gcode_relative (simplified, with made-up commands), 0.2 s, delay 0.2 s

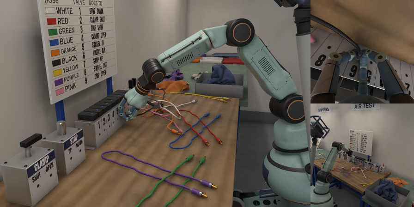R 630 167 46, 55 -10 -83, 19 98 1, 5, tips 0 -19 147, 8 -2 146, 1 3 141. Base. Camera 179 1203 461, 28 -91 -30, -96 -29 -1

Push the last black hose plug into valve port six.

G91 G1 X-1.6 Y-0.4 Z-0.2 A0.0 B0.0 C0.0 S15.0
M100 (base) 0.3 0.0 0.0
